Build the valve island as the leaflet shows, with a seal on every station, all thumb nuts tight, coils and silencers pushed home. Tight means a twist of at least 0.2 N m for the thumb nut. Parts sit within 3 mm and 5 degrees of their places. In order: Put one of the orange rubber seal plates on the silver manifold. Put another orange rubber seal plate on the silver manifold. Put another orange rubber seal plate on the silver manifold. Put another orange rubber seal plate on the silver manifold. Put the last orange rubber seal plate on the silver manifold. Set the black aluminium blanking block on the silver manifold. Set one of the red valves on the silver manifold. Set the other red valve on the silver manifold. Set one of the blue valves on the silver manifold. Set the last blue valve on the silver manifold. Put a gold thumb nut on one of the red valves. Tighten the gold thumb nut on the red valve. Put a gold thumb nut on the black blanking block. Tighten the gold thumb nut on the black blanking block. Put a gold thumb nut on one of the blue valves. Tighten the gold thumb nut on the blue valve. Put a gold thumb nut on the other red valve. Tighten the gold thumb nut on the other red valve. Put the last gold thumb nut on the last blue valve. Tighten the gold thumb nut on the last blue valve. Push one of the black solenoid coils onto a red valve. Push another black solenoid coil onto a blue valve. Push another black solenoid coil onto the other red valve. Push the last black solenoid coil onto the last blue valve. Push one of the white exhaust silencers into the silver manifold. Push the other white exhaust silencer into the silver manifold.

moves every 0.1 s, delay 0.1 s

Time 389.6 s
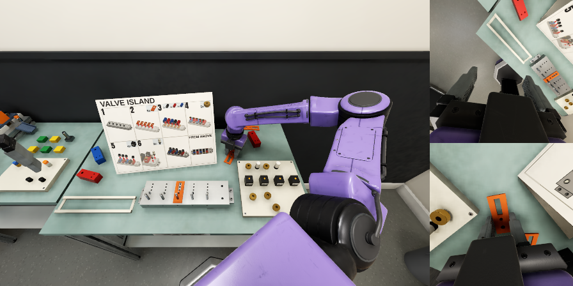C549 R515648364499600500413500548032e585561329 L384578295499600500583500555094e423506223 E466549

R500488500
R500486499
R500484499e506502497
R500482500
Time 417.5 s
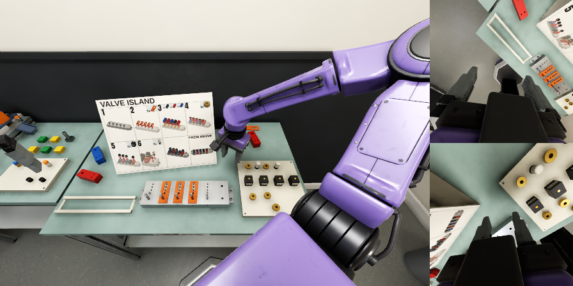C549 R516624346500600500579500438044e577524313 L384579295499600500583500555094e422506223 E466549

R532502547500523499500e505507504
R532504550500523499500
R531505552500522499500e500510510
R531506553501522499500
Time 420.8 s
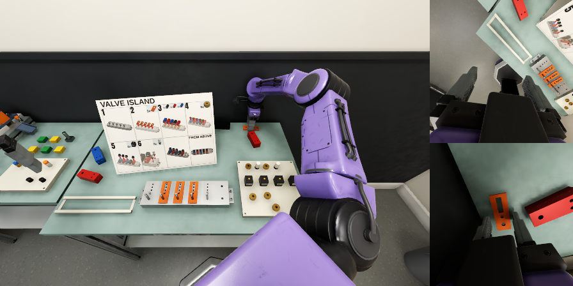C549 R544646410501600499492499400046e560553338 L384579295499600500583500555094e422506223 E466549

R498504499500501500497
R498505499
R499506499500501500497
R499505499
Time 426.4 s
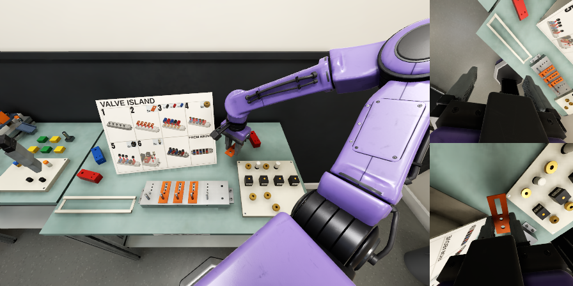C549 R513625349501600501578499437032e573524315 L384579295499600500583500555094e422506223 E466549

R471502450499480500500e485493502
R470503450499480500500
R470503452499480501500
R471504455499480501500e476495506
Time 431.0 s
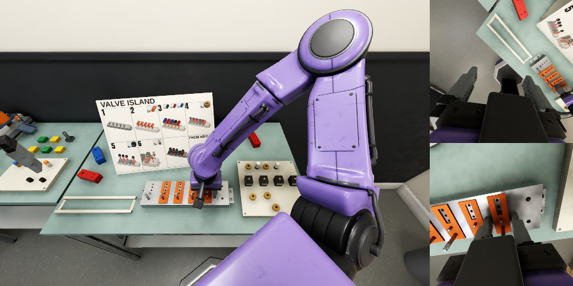C549 R490641315500600501600500498041e546525324 L384579295499600500583500555094e422506223 E466549

R500467500500499500500e525491489
R502464501501497500500
R507470507502493500500
R514480516503488500504e536504495
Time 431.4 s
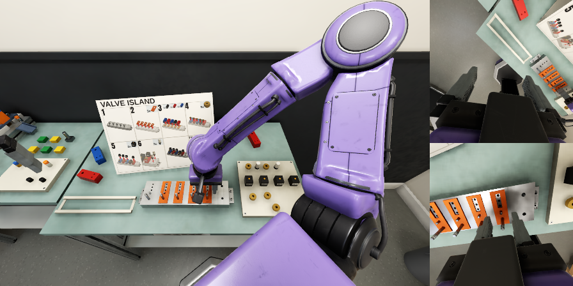C549 R491631316500600502600500501041e554521320 L384579295499600500583500555094e422506223 E466549

R523488527504485501500
R532492538504483501500
R538493548505483501500e562527495
R541495552505483500500
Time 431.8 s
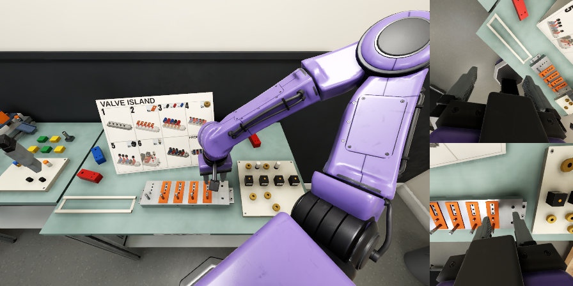C549 R499627327498600506598501518045e571526319 L384578295499600500583500555094e423506223 E466549

R537497548504485500500
R530498541503488500503e540528493
R525498535503490500500e535534496
R522498533503490500497e541563502
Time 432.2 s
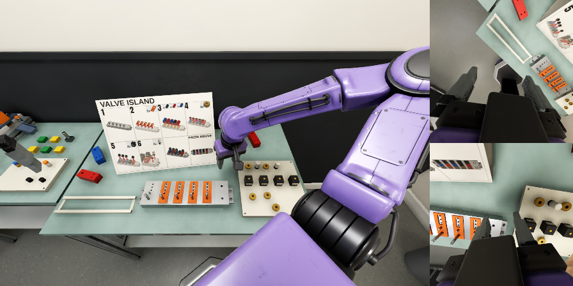C549 R510626341495599509594502533048e587537317 L384579295499600500583500555094e422506223 E466549

R523499539504488500500e543592504
R524500546505486500500e536604501
R522502551506484502500
R517503550506482504500e512564493
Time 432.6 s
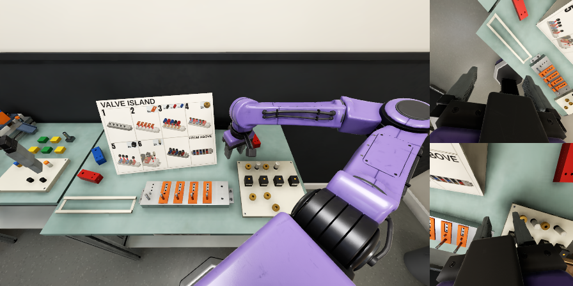C549 R516625354492599512588501547044e599567317 L384579295499600500583500555094e422506223 E466549

R511503549507481505500e506535494 Le500500500
R508505549507480506500
R507508549508480507500
R505507551508480508500
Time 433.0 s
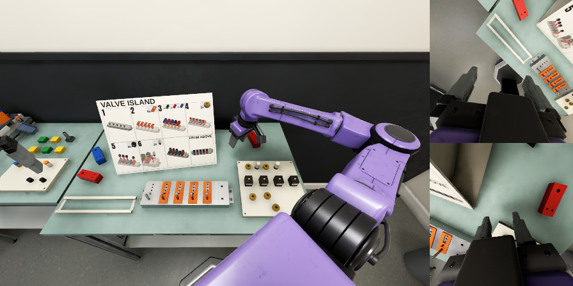C549 R519626370482597516576503565044e601575316 L384579295499600500583500555094e423506223 E466549

R504508549508480508500e496486505
R503509548507480508500e493479508
R501509546508479508500 Le500499500
R500508544508479508500e487480513
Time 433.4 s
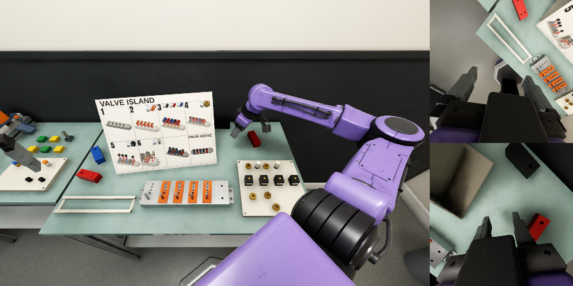C549 R520628383471594517561504579044e599570317 L384578295499600500583500555094e422506223 E466549

R500507540508479508500
R500508536507480508500
R498506532506482508500
R495505530505485507500
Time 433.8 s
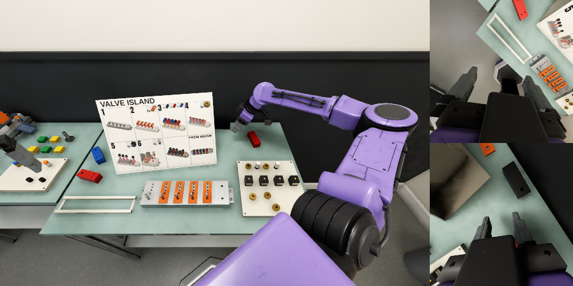C549 R520631395460590516540502591044e595565321 L384579295499600500583500555094e422506223 E466549

R488505527504488506500
R481505524503490504500
R473505522502491504500
R468505520502491504500
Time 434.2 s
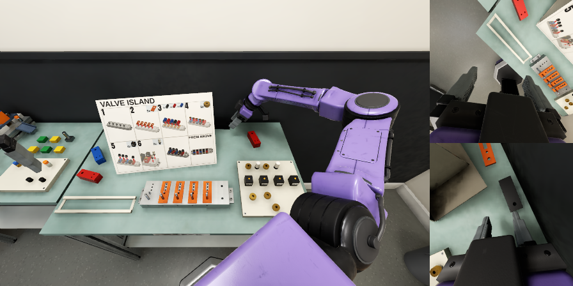C549 R515633404452587512526501597044e585561329 L384578295499600500583500555094e422506223 E466549

R466505516501492503500
R467504512501493503500
R473503508501495502500
R480502505501496502500
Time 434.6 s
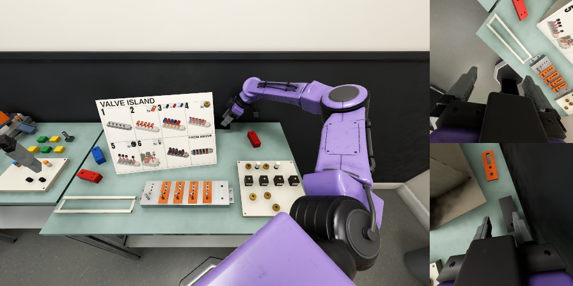C549 R505635409448585508517501598044e574561335 L384579295499600500583500555094e423506223 E466549

R488501503
hold
hold
R499500500
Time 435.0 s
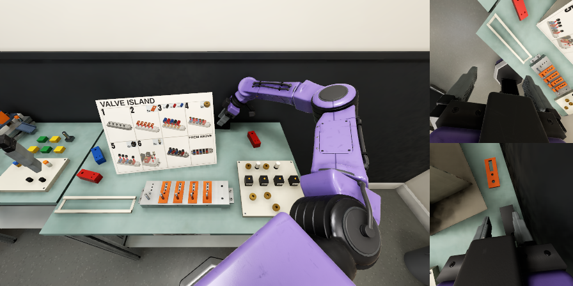C549 R502635409447584508515500599044e572561336 L384578295499600500583500555094e422506223 E466549

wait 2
R492500500
R483500501
R471500502
R463501502
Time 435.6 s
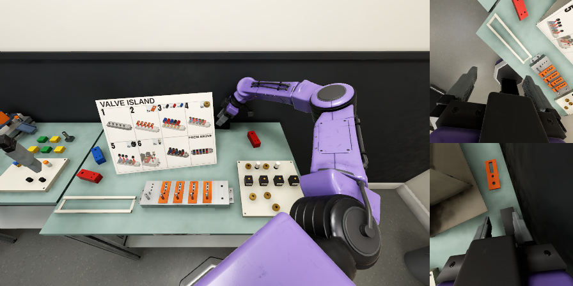C549 R500635410447584508515500599044e570561337 L384578295499600500583500555094e422506223 E466549

R459501502
R460501502
R463501502
R466502501
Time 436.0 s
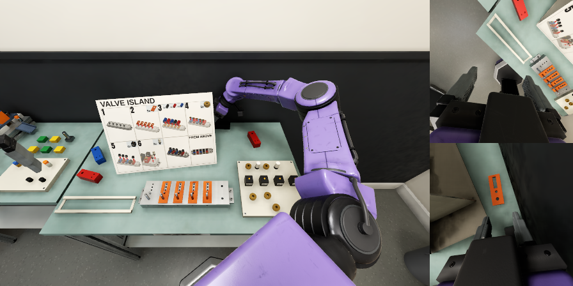C549 R487635411447584508515501599044e559561340 L384579295499600500583500555094e423506223 E466549

R471502501
R475502500
R480502501
R483503500
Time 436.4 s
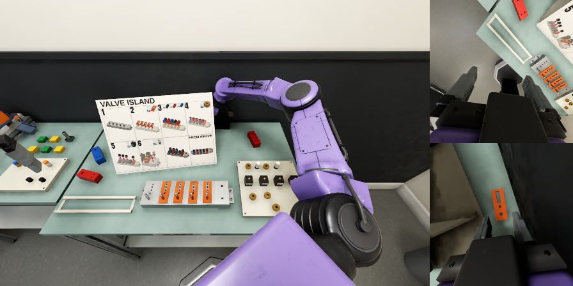C549 R477636411447584508515501599044e551562341 L384579295499600500583500555094e423506223 E466549

R488508500
R490512500
R494516500
R496518499
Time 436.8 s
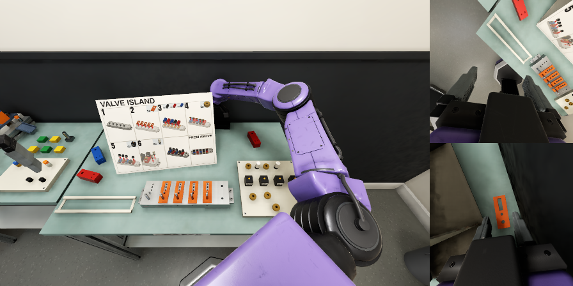C549 R473638411447584508515501599044e549563342 L384578295499600500583500555094e422506223 E466549

R498515500
R499511500
R499506500
hold
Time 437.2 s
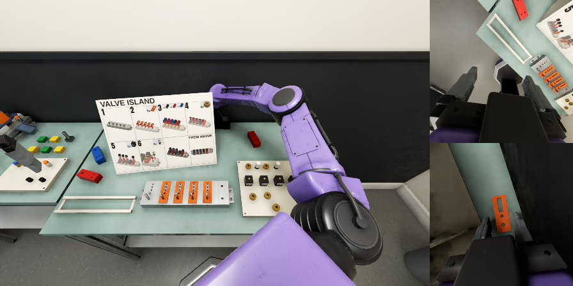C549 R472643411447584508515501599044e546566342 L384579295499600500583500555094e422506223 E466549

hold
hold
R498501500500500500503
R497502500500500500497
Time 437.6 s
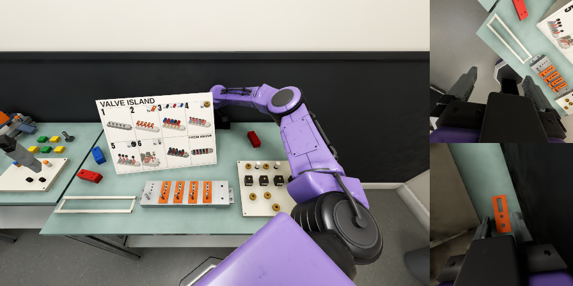C549 R472644411447584508515500599044e546567342 L384579295499600500583500555094e422506223 E466549

R495503501500500500497
R494504501500500500497
R494505501
R496506501
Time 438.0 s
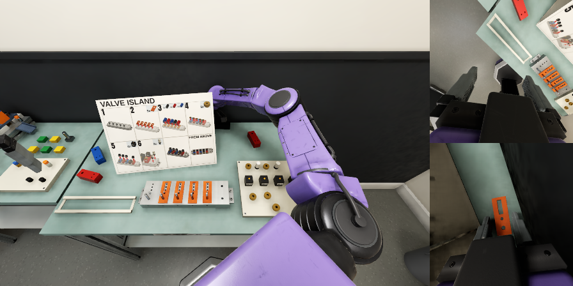C549 R470645411447584508515501599039e544568342 L384579295499600500583500555094e422506223 E466549

R498507501
R499506500
R500505500
R500503500
